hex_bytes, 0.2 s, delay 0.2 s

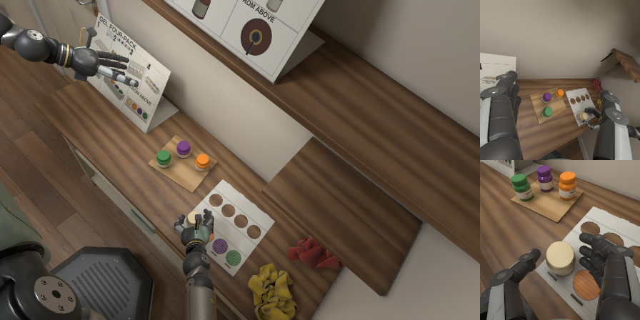R 18 1032 346, -6 60 80, 100 -1 8, 62, tips 0 -41 145, 23 39 146, 0 39 147, -23 40 147. L -219 695 663, 86 46 20, 41 -42 -81, 126, tips 0 76 145, 23 -74 147, 0 -74 147, -23 -74 147. Base. Camera 1105, 15 86 50, 98 -17 0

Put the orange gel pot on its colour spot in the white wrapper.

98782B8208008008007FF800800800800800800800800800800800800800800800800800800000800800800800800800800800800800800800800800800
